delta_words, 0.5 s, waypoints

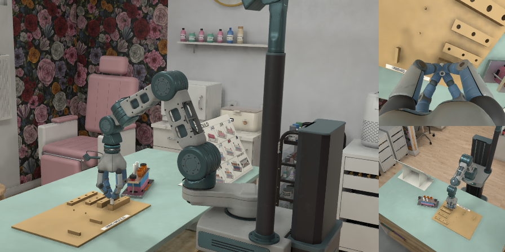R -268 602 1675, 0 100 0, 77 0 64, 8, tips 0 -13 156, 14 0 156, 0 13 157, -13 0 157. Base. Camera 1522, 1 20 98, 100 -3 0

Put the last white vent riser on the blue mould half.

R up 45 away 3 close 8t500508496i487500492m500486493r514500492 B500500500
